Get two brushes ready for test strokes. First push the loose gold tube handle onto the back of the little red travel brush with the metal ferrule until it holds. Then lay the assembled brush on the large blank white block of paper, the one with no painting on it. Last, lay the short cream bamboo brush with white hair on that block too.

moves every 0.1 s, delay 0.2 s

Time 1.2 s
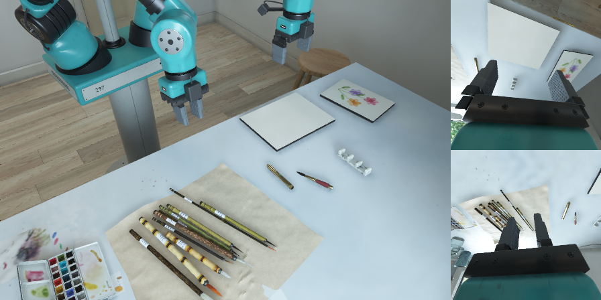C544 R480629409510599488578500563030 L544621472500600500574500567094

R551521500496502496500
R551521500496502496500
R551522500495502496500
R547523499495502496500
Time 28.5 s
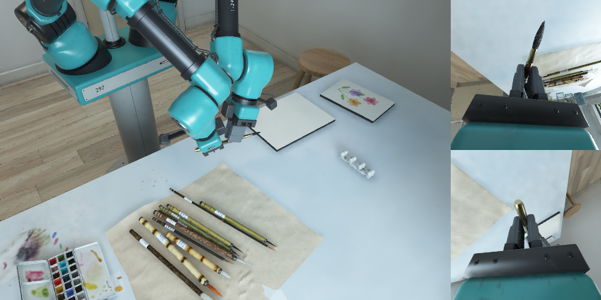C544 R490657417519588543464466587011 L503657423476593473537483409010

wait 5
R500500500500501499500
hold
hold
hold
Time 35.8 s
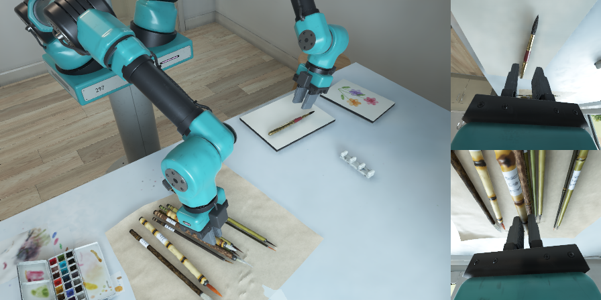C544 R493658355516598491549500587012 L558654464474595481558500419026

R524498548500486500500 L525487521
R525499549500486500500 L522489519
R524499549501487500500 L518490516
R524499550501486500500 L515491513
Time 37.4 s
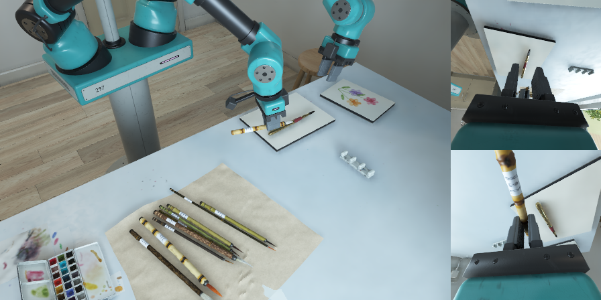C544 R531656438517598505472500596012 L574644478474595481558500419026

R522499545500487500500
R521500542500488500500
R518505538500489500500
R514509532500491500500
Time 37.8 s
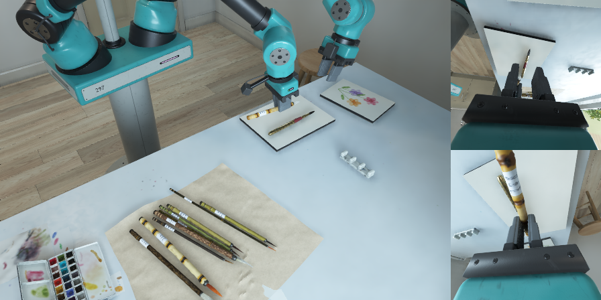C544 R541655459515599508453500588012 L574644478474595481558500419026

R510514523500494500500
R507516514500496500500
R504516506
R502512502
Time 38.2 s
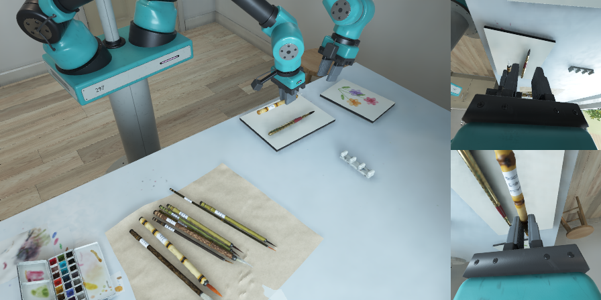C544 R546660471514599510443500582012 L574644478474595481558500419026

R500507500
hold
hold
hold
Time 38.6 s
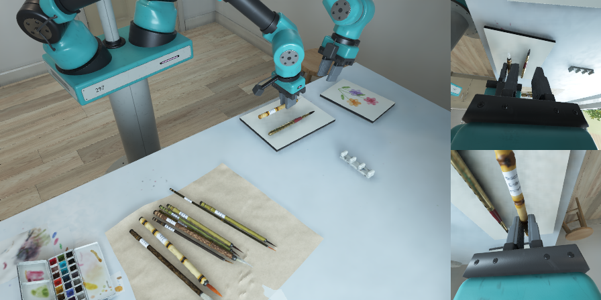C544 R547664472514599510442500582012 L574644478474595481558500419026

R500504500
R500508500
R500511500
R500510500
R500509500
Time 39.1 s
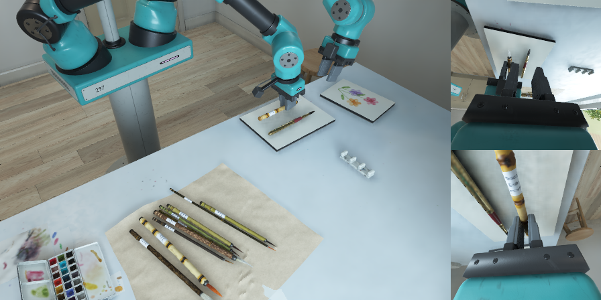C544 R547667472514599510442500582012 L574644478474595481558500419026

R500506500
hold
R500501500500500500514
hold
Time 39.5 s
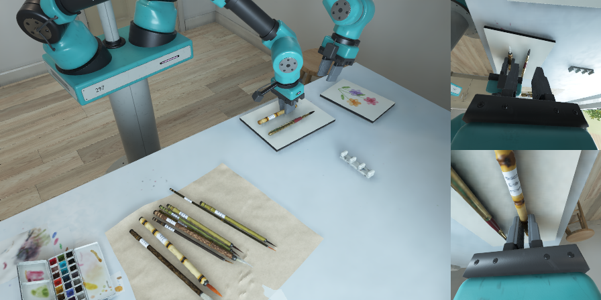C544 R547670472514599510442500582012 L574644478474595481558500419026

hold
hold
hold
hold
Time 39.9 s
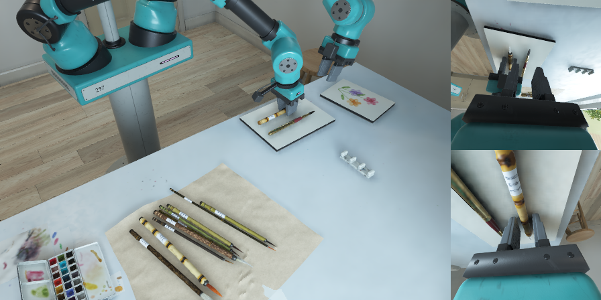C544 R547670472514599510442500582026 L574644478474595481558500419026

R500493500
R500485500
R498476498
R495472496
R490469491
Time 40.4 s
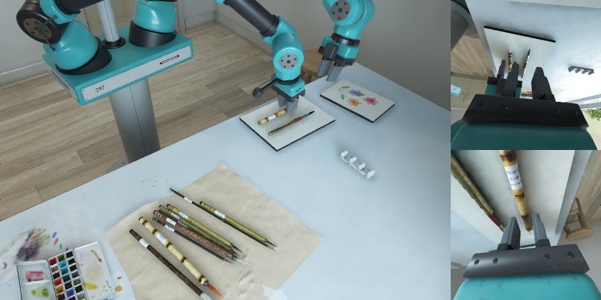C544 R547665472514599510442500582026 L574644478474595481558500419026

R486471487
R483475484
R483480485
R484483485
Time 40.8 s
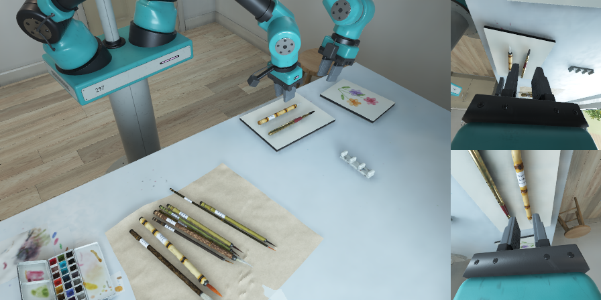C544 R542653468514599510442500582026 L574644478474595481558500419026

R487486488
R490490491
R492492493
R495496496
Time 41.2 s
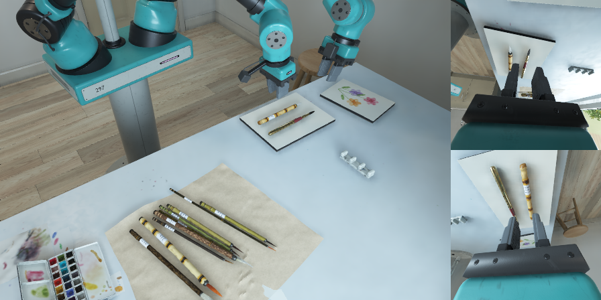C544 R535645461514599510442500582026 L574644478474595481558500419026

hold
R500500500
hold
hold
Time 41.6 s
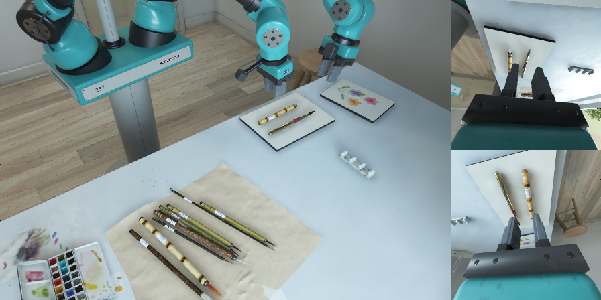C544 R534644460514599510442500582026 L574644478474595481558500419026

hold
hold
hold
hold
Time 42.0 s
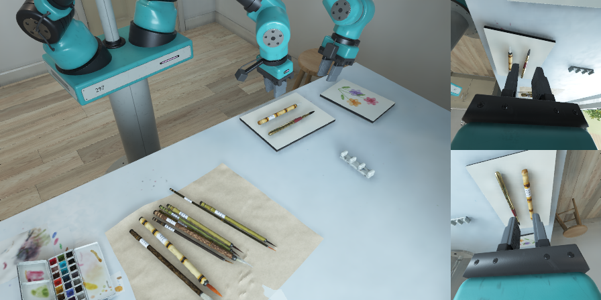C544 R534644460514599510442500582026 L574644478474595481558500419026

hold
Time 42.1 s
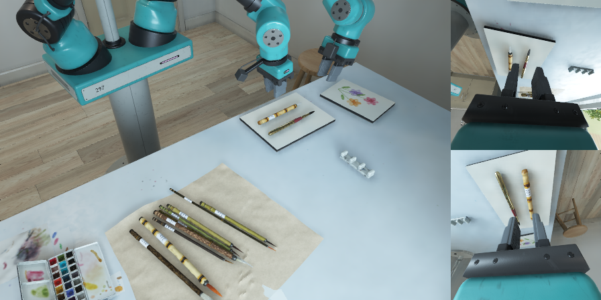C544 R534644460514599510442500582026 L574644478474595481558500419026

hold
hold
hold
hold
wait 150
done
